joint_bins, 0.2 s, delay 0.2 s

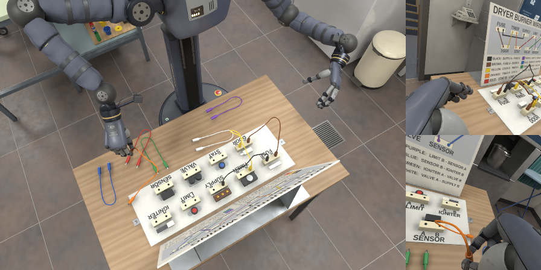R joints 16 113 -48 127 33 -32 99, 407 -468 161, 12 9 -99, 88 -46 7, 2, tips 16 33 124, 16 56 126, 7 44 67, -10 42 60, -21 40 54. L joints 17 32 3 89 88 -74 0, 539 236 139, -15 -79 -59, -96 25 -9, 96, tips 15 12 123, 21 -106 124, 4 -106 125, -13 -107 122, -28 -104 102. Torso joints 761. Camera 941 -442 1131, -42 20 -89, 51 86 -4

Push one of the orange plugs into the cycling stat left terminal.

153 128 101 136 110 138 155 0 128 128 128 128 128 128 128 128 128 128 128 128 128 128 128 128 128 128 128 128 128 128 255 128 128 128 128 128 128 128 128 128 128 128 128 128 128 128 128
